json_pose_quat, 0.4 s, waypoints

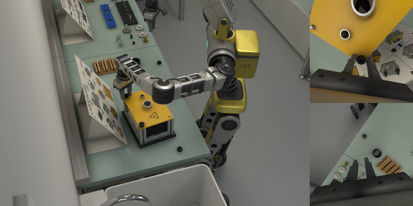R 399 -300 212, 0 0 -100, 30 95 0, 20. L 486 168 145, 0 0 -100, 63 78 0, 33. Base. Camera 239 1504 1475, 6 -70 -72, -100 -8 0
{"right": {"position": [0.399, -0.300, 0.212], "rotation": [0.002, 0.154, 0.988, 0.001], "gripper": 0.020}, "left": {"position": [0.486, 0.168, 0.145], "rotation": [0.001, -0.333, -0.943, -0.002], "gripper": 0.033}, "base": [0.000, 0.000, 0.000]}

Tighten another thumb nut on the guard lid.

{"right": {"position": [0.399, -0.300, 0.213]}, "left": {"position": [0.486, 0.169, 0.146], "rotation": [0.001, -0.046, -0.999, -0.002]}}
